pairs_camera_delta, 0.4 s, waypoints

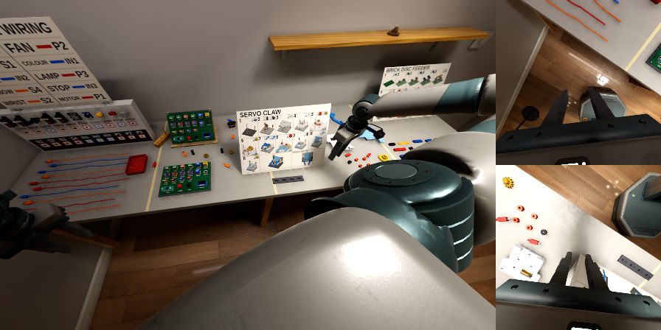R 407 -45 772, 0 59 81, -86 41 -30, 34. L -544 243 526, 0 59 81, 66 -61 44, 50. Base. Head -33 54. Camera 696, 0 -59 -81

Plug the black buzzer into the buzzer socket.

R: position x=+122 y=-1 z=+44 rotation rx=+0.0 ry=+13.3 rz=+18.1 | L: position x=+0 y=+0 z=+0 rotation rx=+0.0 ry=+0.1 rz=+0.0 | base forward=+0 left=+0 turn_left=+0.0
